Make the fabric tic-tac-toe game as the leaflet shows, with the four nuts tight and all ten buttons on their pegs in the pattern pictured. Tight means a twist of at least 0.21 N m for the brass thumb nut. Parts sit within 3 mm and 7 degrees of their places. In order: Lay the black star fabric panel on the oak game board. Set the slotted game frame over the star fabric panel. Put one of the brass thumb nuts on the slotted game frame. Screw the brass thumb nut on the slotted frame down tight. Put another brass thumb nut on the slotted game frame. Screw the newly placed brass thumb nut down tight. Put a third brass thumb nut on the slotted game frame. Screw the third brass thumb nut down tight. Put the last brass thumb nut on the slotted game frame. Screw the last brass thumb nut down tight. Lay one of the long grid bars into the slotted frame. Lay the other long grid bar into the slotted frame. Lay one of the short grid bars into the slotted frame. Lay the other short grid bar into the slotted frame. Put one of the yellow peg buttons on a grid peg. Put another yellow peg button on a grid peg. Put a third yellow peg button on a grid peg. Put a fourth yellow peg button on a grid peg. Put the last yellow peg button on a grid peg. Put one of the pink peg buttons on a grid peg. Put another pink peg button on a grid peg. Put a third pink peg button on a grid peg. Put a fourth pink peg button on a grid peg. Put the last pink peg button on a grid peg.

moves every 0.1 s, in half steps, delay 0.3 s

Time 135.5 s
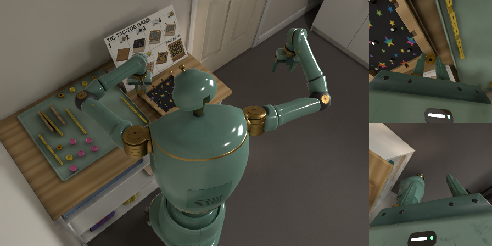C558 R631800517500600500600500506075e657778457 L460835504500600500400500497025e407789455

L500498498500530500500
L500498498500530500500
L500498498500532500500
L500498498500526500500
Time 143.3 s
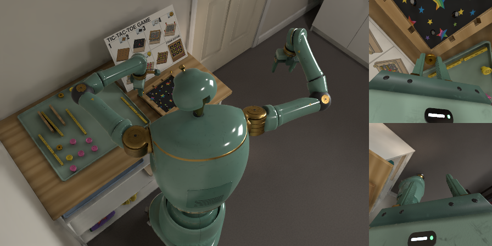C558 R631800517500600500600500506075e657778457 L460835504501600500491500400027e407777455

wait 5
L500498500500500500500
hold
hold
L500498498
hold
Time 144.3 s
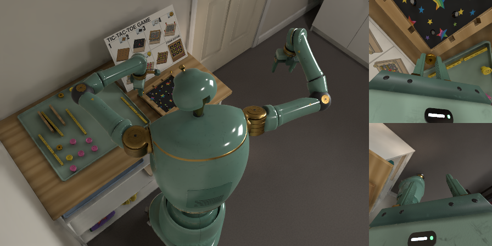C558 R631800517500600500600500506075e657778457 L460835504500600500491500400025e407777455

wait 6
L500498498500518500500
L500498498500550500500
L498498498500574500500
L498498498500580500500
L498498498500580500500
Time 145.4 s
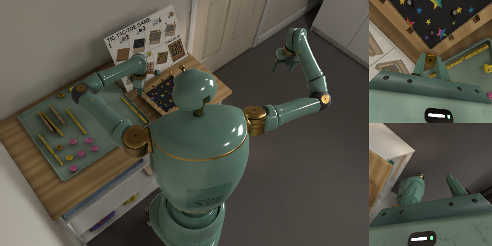C558 R631800517500600500600500506075e657778457 L460835504500600500482500402025e407777455

L500498500500582500500
L500498500500582500500
L500498500502582500500
L500498500502582500500
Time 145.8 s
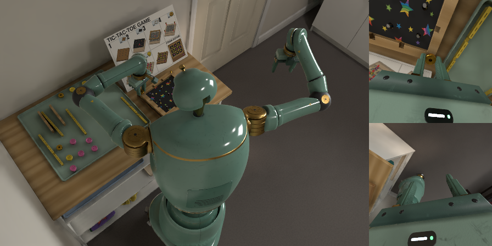C558 R632800517500600500600500506075e657778457 L460835504501600500430500428025e407781455

L498498500502582500500
L500498498500580500500
L500498498500580500500
L500498498500582500500
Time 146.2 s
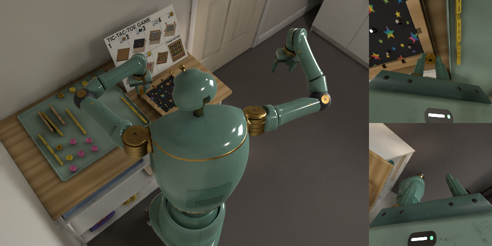C558 R631800517500600500600500506075e657778457 L460835504500600500402500480025e407786455

L500498498500582500500
L500498500500582500500
L500498500502582500500
L500498500502582498500
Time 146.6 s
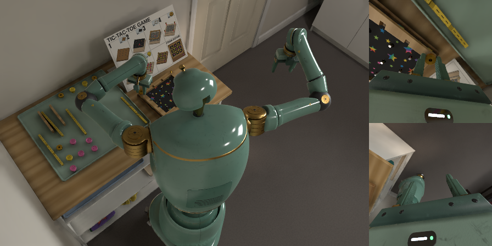C558 R631800517500600500600500506075e657778457 L460835504500600500408500539025e407790455

L500498500500580500500
L500498498500580500500
L500500498500582500500
L500500498500582500500
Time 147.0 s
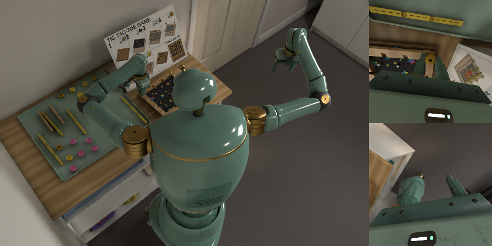C558 R631800517500600500600500506075e657778457 L460835504500600500446500584025e408795455

L500500500500564500500
L500500500500532500500
hold
hold
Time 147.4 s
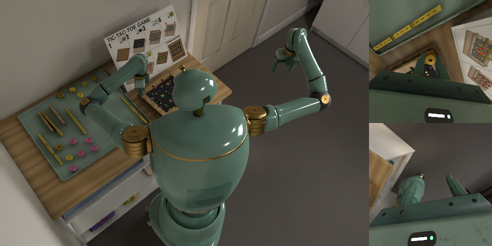C558 R631800517500600500600500506075e657778457 L460835504500600500501500600025e410799455

L500500500500500500514
hold
hold
L500498498
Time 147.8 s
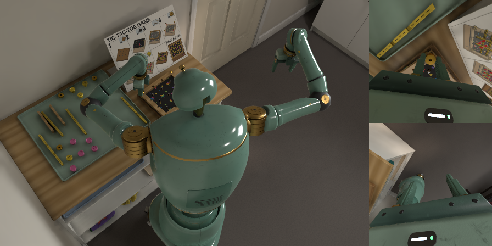C558 R631800517500600500600500506075e657778457 L460835504500600500509500600025e410800455

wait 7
L500500498500486500500
L500500498500462500500
L500498500500444500500
L500498500500436500500
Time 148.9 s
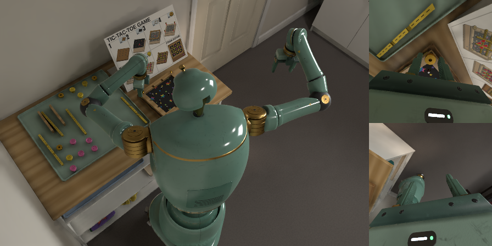C558 R631800517500600500600500506075e657778457 L460835504500600500509500600039e410800455

L500498500500436500500
L500498498500438500500
L500498498500438500500
L500498498500436500500
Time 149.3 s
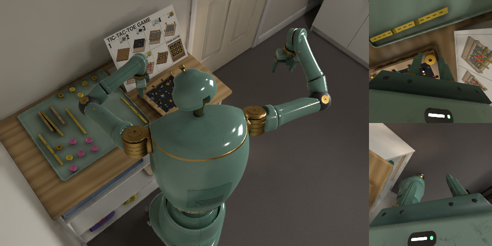C558 R631800517500600500600500506075e657778457 L460835504500600499474501597039e409797455

L500498500500436500500
L500500500500438500500
L500500500500438500500
L500498498500438500500
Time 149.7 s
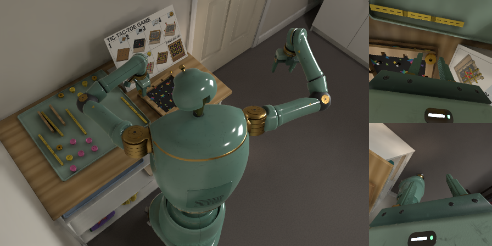C558 R631800517500600500600500506075e657778457 L460835504500600499433501575039e408793455

L500498498500438498500
L500498498500436498500
L500498500500436500500
L500498498500438500500
